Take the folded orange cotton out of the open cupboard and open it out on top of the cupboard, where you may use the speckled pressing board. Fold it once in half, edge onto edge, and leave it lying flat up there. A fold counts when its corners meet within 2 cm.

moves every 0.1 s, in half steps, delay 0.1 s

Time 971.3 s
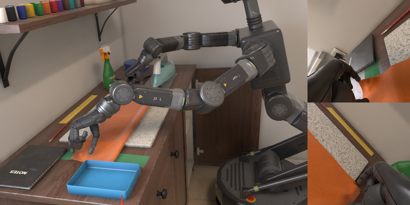C522 R467617585500600501400500499028t515516625i515575626m506543573r490541564l478540558e545575645 L434618451482594470597522511025t516481625i515425626m506457572r490460564l478461557e540595489

Rr500500501l500500501 Lt499501500i500498500
Rt500501500 Ll500500502
hold
L503496504
R501498503
L501496503
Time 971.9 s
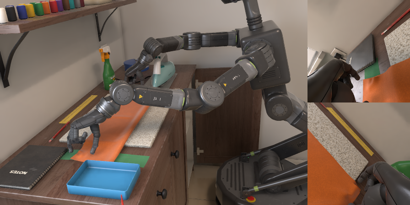C522 R467617585500600501400500499032t515514624i515579625m506543574r490541566l478539560e545575645 L434618451482594470597522511033t515486624i515420625m506456574r490460566l478461560e540595489

R501496503 L501494503
R501492503 L501490503
R499486502 L501486503
R499478502e502482487 L501478503
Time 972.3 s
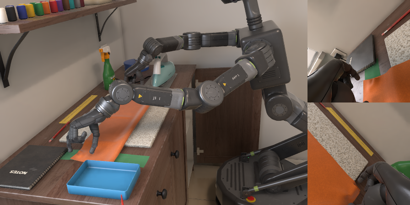C522 R467617585500600501400500499032t515514624i515579625m506543574r490541566l478539560e545575645 L434618451482594470597522511033t515486624i515420625m506456574r490460566l478461560e539595489

R499466502e504468488 L500466504
R505452503e504462493 L505450503502502501500
R513438502499498502500 L515438501
R530428499498496504500 L533428496506506501500
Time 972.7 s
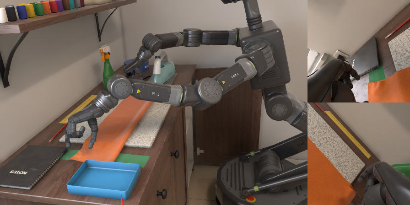C522 R466611585500600501400500499032t515514624i515579625m506543574r490541566l478539560e545570644 L433612452481594471597522510033t515486624i515420625m506456574r490460566l478461560e538592490

R547420495499494506500e507446526 L548422493512510499500
R567420491498494508500e511438537 L571422488518514500500
R583422490497494510500e512438539 L584422488521516499500
R597432488497492510500e515446546 L600430487521518499500
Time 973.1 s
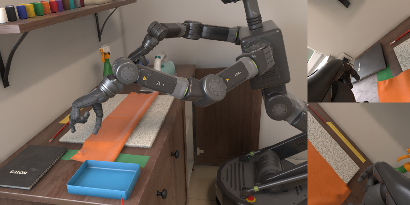C522 R474597584495600500400495496032t515515624i515579625m506543574r490541566l478539560e547560650 L441598450480596478597522506033t515486624i515420625m506456574r490460566l478461560e542588485

R602440488499492511500e522436538 L604440489521520499500
R608450489498492513500e525438535 L611446488521522499500
R612458491498492513500 L611452488521522499500
R583472494500494509500 L582464492514516498500
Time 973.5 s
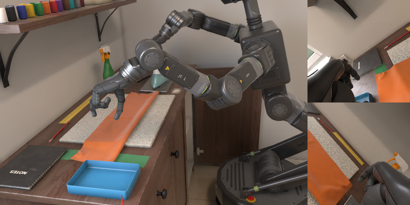C522 R492585581487599498401487491032t515515624i515579625m506543574r490541566l478539560e551548659 L461586448479597494598521496033t515486624i515420625m506456574r490460566l478461560e552587475

R538486499 L539484497507508499500
R506498501500500500500
R497500501 L499502502
hold
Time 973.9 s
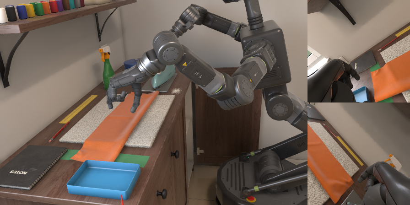C522 R503582580483598498402483489032t515515624i515579625m506543574r490541566l478539560e553544662 L471582447479598501597521490033t515486624i515420625m506456574r490460566l478461560e558586471

hold
hold
hold
hold
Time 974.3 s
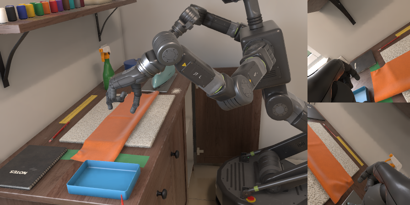C522 R503582580483598498402483489032t515515624i515579625m506543574r490541566l478539560e553544662 L471582447479598502597521491033t515486624i515420625m506456574r490460566l478461560e558586471

L504500502
L504498502
hold
hold
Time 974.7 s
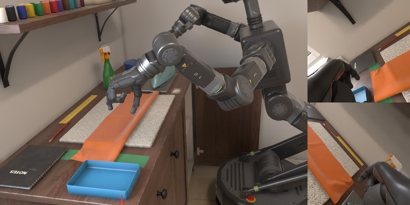C522 R502582580483599498402483489032t515515624i515579625m506543574r490541566l478539560e553544662 L471582446479598502597521491033t515486624i515420625m506456574r490460566l478461560e559586471

hold
hold
hold
hold
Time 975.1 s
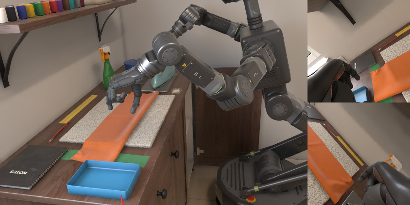C522 R502582580483599498402483489032t515515624i515579625m506543574r490541566l478539560e553544662 L471582447479598502597521491033t515486624i515420625m506456574r490460566l478461560e558586471

hold
hold
hold
